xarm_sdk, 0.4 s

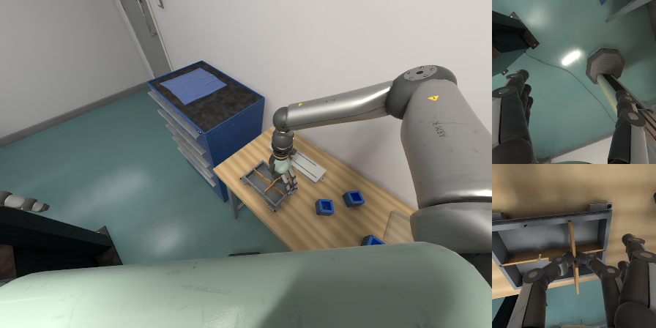R 473 -170 74, -16 -5 -99, -76 -63 16, 0, tips 0 -8 143, 23 77 145, 0 7 145, -23 78 145. L 267 474 406, 0 0 -100, 0 -100 0, 126, tips 0 76 145, 23 -74 147, 0 -74 147, -23 -74 147. Base. Camera 126 -3 720, 56 -4 -83, -7 -100 0
right.set_servo_cartesian([473.4, -170.3, 73.5, 170.9, 3.9, -50.6])
right.set_gripper_position(0)
right.move_thumb(0.0, -7.6, 143.0)
right.move_index(23.0, 77.4, 145.0)
right.move_middle(0.0, 6.8, 145.3)
right.move_ring(-23.0, 78.3, 144.6)
left.set_servo_cartesian([267.0, 474.2, 406.3, 179.9, 0.1, 0.0])
left.set_gripper_position(850)
left.move_thumb(0.0, 75.8, 144.9)
left.move_index(23.0, -74.1, 146.5)
left.move_middle(0.0, -74.1, 146.5)
left.move_ring(-23.0, -74.1, 146.5)
base.move(0.0, 0.0, 0.0)

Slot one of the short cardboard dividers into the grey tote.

right.set_servo_cartesian([473.1, -170.3, 68.6, 171.0, 4.5, -50.6])
right.move_thumb(0.0, 20.1, 125.2)
right.move_index(23.0, 77.1, 145.2)
right.move_middle(0.0, -34.9, 111.8)
right.move_ring(-23.0, 78.2, 144.6)
left.set_servo_cartesian([266.2, 473.9, 406.5, 179.9, 0.2, 0.0])
base.move(-0.1, 0.0, 0.0)
